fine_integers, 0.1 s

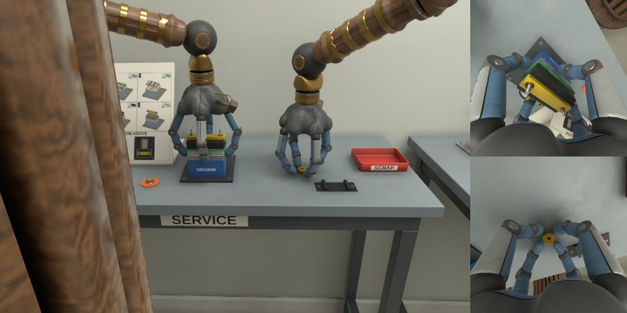R 617 -470 21, 0 0 -100, -98 -19 0, 38, tips 0 -29 179, 28 0 178, 0 29 179, -29 0 179. L 641 -215 75, 0 0 -100, -99 14 0, 59, tips 0 38 179, 57 0 179, 0 -40 179, -58 0 179. Base. Camera -231 -221 465, 90 -7 -43, -9 -100 -2
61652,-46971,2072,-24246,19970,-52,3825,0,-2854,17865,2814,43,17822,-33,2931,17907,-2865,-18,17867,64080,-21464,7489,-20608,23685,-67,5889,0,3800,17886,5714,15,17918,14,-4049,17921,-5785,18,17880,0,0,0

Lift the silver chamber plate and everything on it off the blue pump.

61661,-46956,2708,-24251,19969,-51,3877,0,-2938,17854,2863,43,17913,-34,2954,17906,-2876,-18,17884,64065,-21446,7491,-20607,23683,-58,5469,0,3664,17688,4509,14,17620,14,-3493,17572,-4785,18,17681,2,4,-1
